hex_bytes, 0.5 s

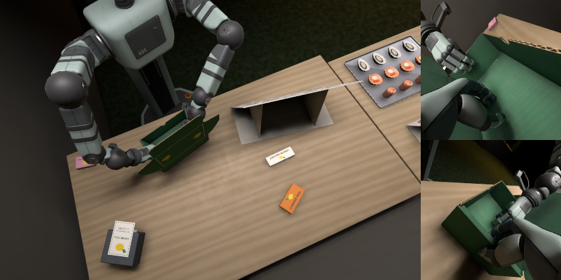R -296 896 278, -2 100 -2, 81 3 59, 9, tips 14 29 104, 19 50 104, 4 51 104, -10 51 101. L -184 936 351, -1 100 0, 76 0 65, 26, tips 13 -21 105, 17 -60 105, 3 -59 106, -11 -59 102. Base. Camera 1732, -6 93 36, 100 6 0

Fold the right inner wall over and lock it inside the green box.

7F97F67E26557FF7EFFE68008008008008008008008008008067EE7F98037FB7FB8008008009D880080C7FC80E80C800800800800800800800800800800
